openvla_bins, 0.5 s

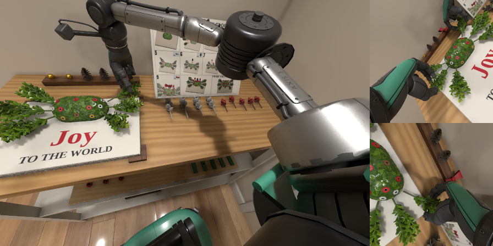R -214 -129 463, 22 84 49, -57 -30 77, 45, tips 15 22 124, 24 80 125, 6 82 125, -10 42 56, -22 41 52. L -465 -53 272, -13 57 81, -21 79 -58, 22, tips 15 -28 124, 24 -65 126, 6 -65 125, -10 -40 66, -22 -39 60. Base. Head -30 36. Camera 1160, 14 -63 -76

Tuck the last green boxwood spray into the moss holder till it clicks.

126 130 126 128 128 128 80 128 128 128 128 128 128 128 128 128 128 128 128 128 128 128 128 128 128 128 128 128 60 128 128 128 128 128 128 128 128 128 128 128 128 128 128 128 128 128 128 128 128
